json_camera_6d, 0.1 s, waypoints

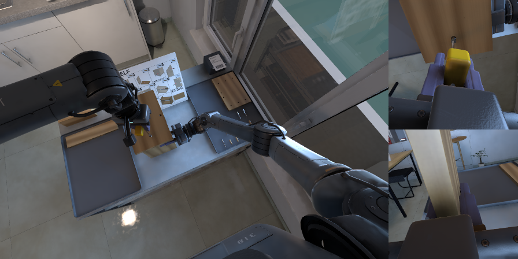R -160 58 793, -92 37 -14, -40 -87 31, 20. L -179 -10 574, 0 32 95, 100 0 0, 26. Base. Camera 964, 0 -33 -94
{"right": {"position": [-0.160, 0.058, 0.793], "rotation": [0.010, -0.337, -0.942, -0.397, -0.865, 0.305], "gripper": 0.020}, "left": {"position": [-0.179, -0.010, 0.574], "rotation": [0.000, -0.946, 0.325, 1.000, -0.001, -0.002], "gripper": 0.026}, "base": [0.000, 0.000, 0.000]}

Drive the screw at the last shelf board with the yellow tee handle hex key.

{"right": {"position": [-0.161, 0.058, 0.793], "rotation": [-0.009, -0.326, -0.945, -0.403, -0.864, 0.302], "gripper": 0.000}, "left": {"position": [-0.179, -0.009, 0.578], "rotation": [0.002, -0.946, 0.325, 1.000, 0.001, -0.003], "gripper": 0.000}, "base": [0.000, 0.000, 0.000]}
